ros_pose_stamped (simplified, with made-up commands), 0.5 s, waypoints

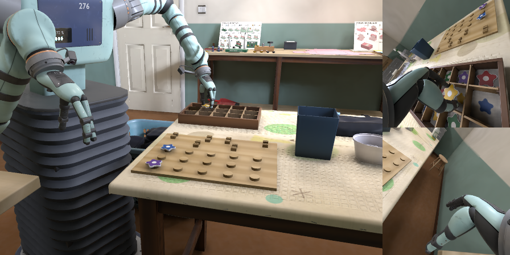R 419 -196 170, 0 0 -100, 100 0 0, 81, tips 13 -10 103, 18 89 104, 3 89 105. L 234 465 57, -1 -3 -100, -96 26 0, 22, tips 13 -15 104, 13 -62 106, 6 -38 53. Base. Camera 936 -476 364, -61 73 -32, 77 64 0
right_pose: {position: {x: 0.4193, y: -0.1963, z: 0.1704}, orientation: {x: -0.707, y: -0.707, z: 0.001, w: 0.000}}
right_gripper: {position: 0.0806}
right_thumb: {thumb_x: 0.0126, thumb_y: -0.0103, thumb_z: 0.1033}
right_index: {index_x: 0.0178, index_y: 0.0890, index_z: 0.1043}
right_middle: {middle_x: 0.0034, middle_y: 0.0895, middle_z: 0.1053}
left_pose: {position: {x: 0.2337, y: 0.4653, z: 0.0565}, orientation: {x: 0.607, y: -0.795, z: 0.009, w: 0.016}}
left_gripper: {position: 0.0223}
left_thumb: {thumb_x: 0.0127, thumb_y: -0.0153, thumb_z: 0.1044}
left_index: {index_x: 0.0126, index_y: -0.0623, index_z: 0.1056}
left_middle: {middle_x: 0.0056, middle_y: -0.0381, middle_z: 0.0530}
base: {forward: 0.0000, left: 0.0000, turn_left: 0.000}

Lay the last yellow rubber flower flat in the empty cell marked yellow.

right_pose: {position: {x: 0.4196, y: -0.1962, z: 0.1706}, orientation: {x: -0.707, y: -0.707, z: 0.001, w: 0.000}}
right_thumb: {thumb_x: 0.0126, thumb_y: -0.0102, thumb_z: 0.1033}
left_pose: {position: {x: 0.2319, y: 0.4652, z: 0.0483}, orientation: {x: 0.611, y: -0.792, z: 0.015, w: 0.022}}
left_gripper: {position: 0.0077}
left_thumb: {thumb_x: 0.0131, thumb_y: -0.0231, thumb_z: 0.1033}
left_index: {index_x: 0.0132, index_y: -0.0544, index_z: 0.1044}
left_middle: {middle_x: 0.0056, middle_y: -0.0376, middle_z: 0.0536}
base: {forward: 0.0001, left: 0.0001, turn_left: 0.000}
